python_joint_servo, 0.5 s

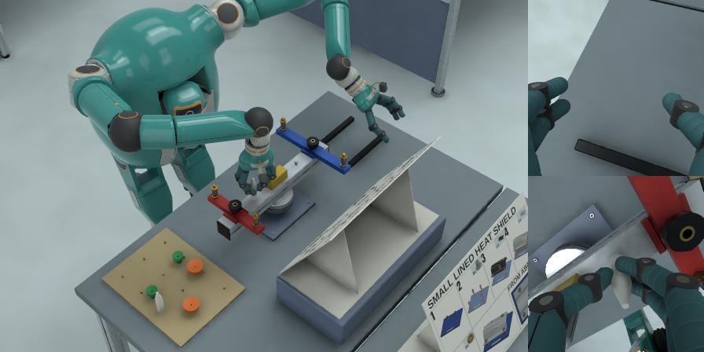R joints 114 42 -88 84 -69 86 0, 489 -57 160, -6 -3 -100, -45 -89 5, 4, tips 0 -10 145, 12 7 145, -12 14 147. L joints 67 92 -69 119 -143 59 -3, 541 429 99, 70 26 -67, 35 -94 -1, 90, tips 0 54 146, 12 -53 147, -12 -53 146. Torso joints 469. Base. Camera 1474 -882 1560, -52 45 -73, 68 74 -3
right.servo_j([1.984, 0.736, -1.541, 1.463, -1.210, 1.503, 0.003])
right.gripper.move(0.004)
right.move_thumb(0.000, -0.010, 0.145)
right.move_index(0.012, 0.007, 0.145)
right.move_middle(-0.012, 0.014, 0.147)
left.servo_j([1.173, 1.609, -1.208, 2.070, -2.490, 1.026, -0.060])
left.gripper.move(0.090)
left.move_thumb(0.000, 0.054, 0.146)
left.move_index(0.012, -0.053, 0.147)
left.move_middle(-0.012, -0.053, 0.146)
torso.move(0.469)
base.move(0.000, 0.000, 0.000)

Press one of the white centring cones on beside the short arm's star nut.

right.servo_j([1.973, 0.733, -1.545, 1.465, -1.219, 1.492, 0.004])
right.gripper.move(0.000)
right.move_thumb(0.000, 0.015, 0.131)
right.move_index(0.012, -0.007, 0.139)
right.move_middle(-0.012, -0.013, 0.133)
left.move_middle(-0.012, -0.053, 0.147)
